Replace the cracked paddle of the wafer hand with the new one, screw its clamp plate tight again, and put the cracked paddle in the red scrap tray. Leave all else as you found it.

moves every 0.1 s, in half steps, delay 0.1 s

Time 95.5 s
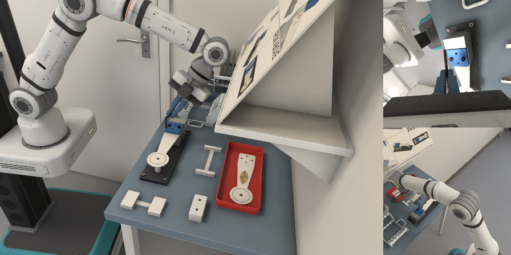C535 R486610428447585492582548468004e429535443

R507500539535426522500
R505500530527444518500
R505500521520462514500
R502500510510480507500
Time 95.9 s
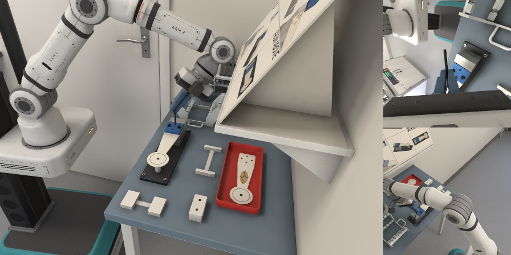C535 R488610435442580483578561517004e433538448

hold
hold
hold
hold
R493500504
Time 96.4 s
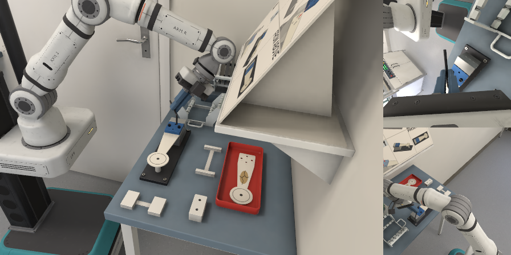C535 R488610435441579482575562523004e434539449

R483500509
R478502512500502500500
R478502512
R483506509
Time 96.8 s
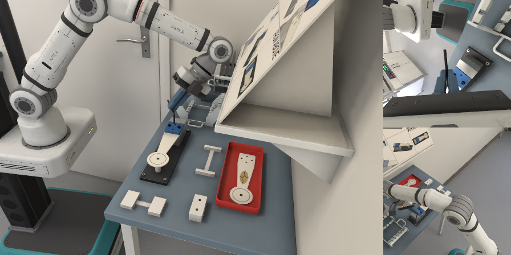C535 R485611437441579482575562523004e432537449

R487506507
R492506503
R496506502
R497506500
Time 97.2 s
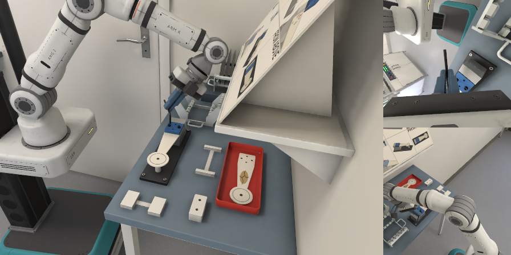C535 R483612438441579483575562523004e430536450

R497504500
R497504500
R500504500
R500504500
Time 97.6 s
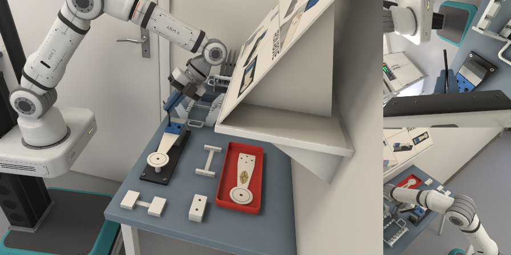C535 R482613438441579483576562523004e430536450

hold
hold
hold
R499506504484500496500
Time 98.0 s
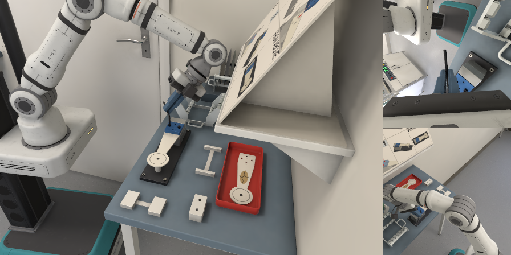C535 R482614438441579483576562523004e430536450

R499510507472500492510
R499508507474500492508
hold
hold
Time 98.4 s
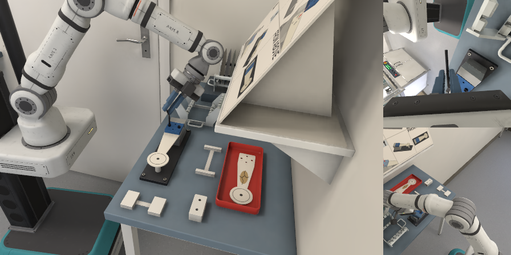C535 R482615439444578472578561514013e429535453

R500500500501500499500
R499502501505498489500
R496504502508496477500
R494504503509496470500
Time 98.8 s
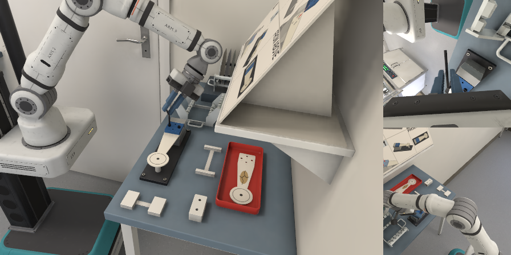C535 R482616439448581473581557516012e428534453

R497506503509496470500
R499506504509496470500
R499504504509494470500
R499504504508496469500
